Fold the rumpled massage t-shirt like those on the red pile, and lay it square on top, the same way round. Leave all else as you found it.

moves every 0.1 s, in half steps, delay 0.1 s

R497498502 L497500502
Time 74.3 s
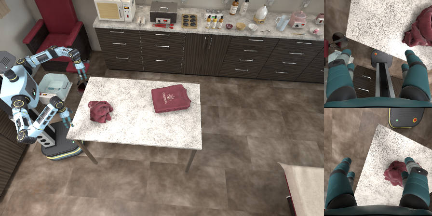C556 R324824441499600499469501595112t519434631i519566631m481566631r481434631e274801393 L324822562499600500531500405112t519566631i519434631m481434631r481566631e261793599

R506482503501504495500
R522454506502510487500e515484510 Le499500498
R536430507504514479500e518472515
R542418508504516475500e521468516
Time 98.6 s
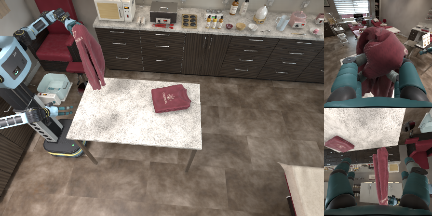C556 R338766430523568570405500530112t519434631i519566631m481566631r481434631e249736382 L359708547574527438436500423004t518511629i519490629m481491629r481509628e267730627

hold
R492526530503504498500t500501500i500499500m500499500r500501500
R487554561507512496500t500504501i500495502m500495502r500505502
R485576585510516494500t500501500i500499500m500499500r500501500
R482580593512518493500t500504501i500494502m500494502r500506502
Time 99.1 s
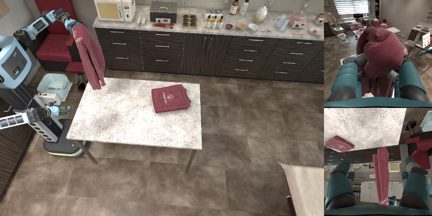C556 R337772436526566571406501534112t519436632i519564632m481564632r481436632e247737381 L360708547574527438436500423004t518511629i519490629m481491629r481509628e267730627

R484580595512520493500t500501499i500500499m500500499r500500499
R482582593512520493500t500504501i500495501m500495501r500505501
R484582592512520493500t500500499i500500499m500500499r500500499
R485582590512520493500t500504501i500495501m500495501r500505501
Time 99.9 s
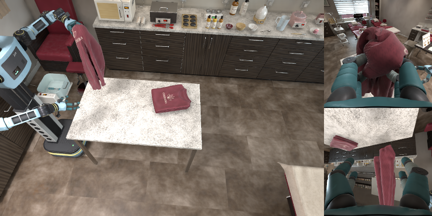C556 R334798464545555570415502553103t519440632i519559632m481559632r481441632e249745383 L359708547574527439436500423004t518511629i519490629m481491629r481509628e267730627

R490550582509514495500t500500499i500501499m500501499r500499499e541540527
R490542582509512495500t500503500i500496501m500496501r500504501
R493534583509512492500t500507501i500489502m500489502r500511502
R496536585509516492500t500501500i500499500m500499500r500501500
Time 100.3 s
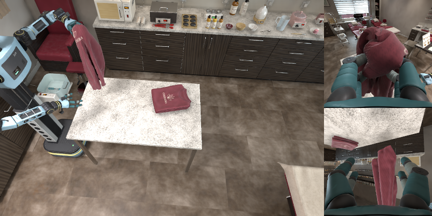C556 R333807478552550569420501560100t519442632i519558632m481558632r481443632e255752387 L360708548574527439436500423004t518511629i519490629m481491629r481509628e267730627

R498540592510520490500t500503500i500495500m500495500r500505500
R500544599510522490500t500498499i500504498m500504498r500496498e442668612
R500548604510524490500t500497499i500505498m500505498r500495498e424666644
R499552607511526491500t500497499i500505498m500505498r500495498e409652671
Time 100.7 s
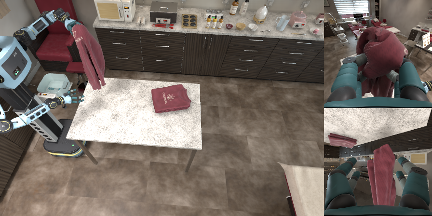C556 R333814494560543568425502566091t519446632i519552633m481552633r481448633e251775399 L359708547574527439436500423004t518511629i519490629m481491629r481509628e267730627

R497552610511526491500e398628698
R495546591508522493500e405590682
R494530554
hold
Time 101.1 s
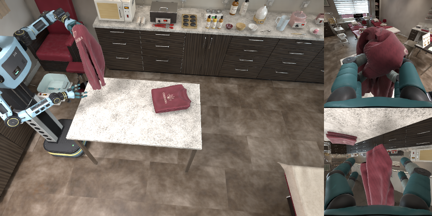C556 R334821512570536562433501574098t519443631i519557631m481557631r481443631e237797427 L360708548574527438436500423004t518511629i519490629m481491629r481509628e267730627

hold
hold
hold
hold
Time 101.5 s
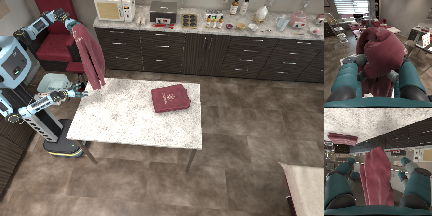C556 R334823515572535560436501576099t519443631i519557631m481557631r481443631e233799434 L360708548574527438436500423004t518511629i519490629m481491629r481509628e267730627

R497498502
hold
hold
hold
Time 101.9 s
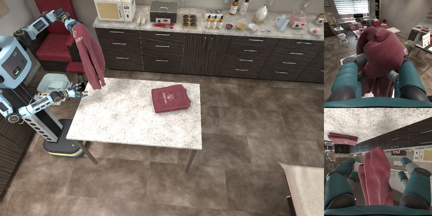C556 R334823515572535560436501577099t519443631i519557631m481557631r481443631e233800434 L359708548574527438436500423004t518511629i519490629m481491629r481509628e267730627

hold
hold
hold
hold
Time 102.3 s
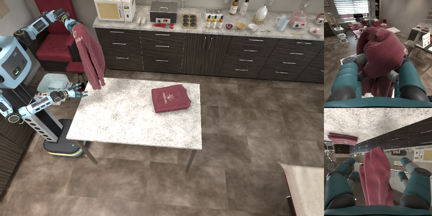C556 R334823515572535560436501577099t519443631i519557631m481557631r481443631e233800434 L360708548574527438436500423004t518511629i519490629m481491629r481509628e267730627

hold
hold
hold
hold
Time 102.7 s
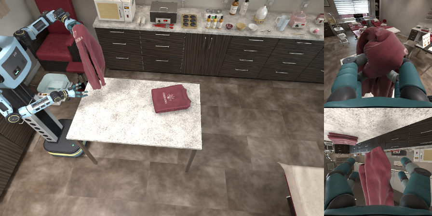C556 R334823515572535560436501577099t519443631i519557631m481557631r481443631e233800434 L359708548574527438436500423004t518511629i519490629m481491629r481509628e267730627

hold
hold
hold
hold
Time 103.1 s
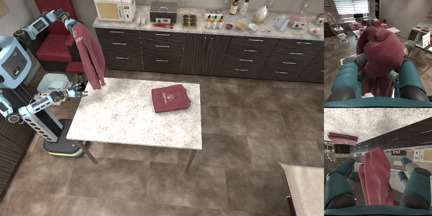C556 R334823515572535560436501577099t519443631i519557631m481557631r481443631e233800434 L360708548574527438436500423004t518511629i519490629m481491629r481509628e267730627

hold
R512508514t500501500i500499500m500499500r500501500e509504527
R527516531e521504548
R538524542t500505501i500493502m500493502r500507502e530504564
R540526546t500504500i500496500m500496500r500504500e535500565
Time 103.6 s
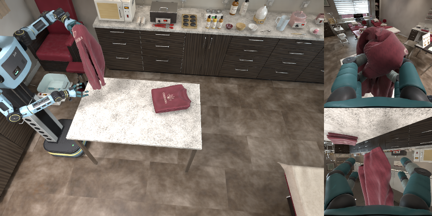C556 R337825518572535560436501577097t519444631i519556631m481556631r481444631e236800440 L359708548574527439436500423004t518511629i519490629m481491629r481509628e267730627

R542526545t500506501i500491501m500491501r500509501e537498564
R542524545t500502499i500498499m500498499r500502499e542494564
R542524545t500505501i500493501m500493501r500507501e545490562
R540522541t500499500i500501500m500501500r500499500e545486557
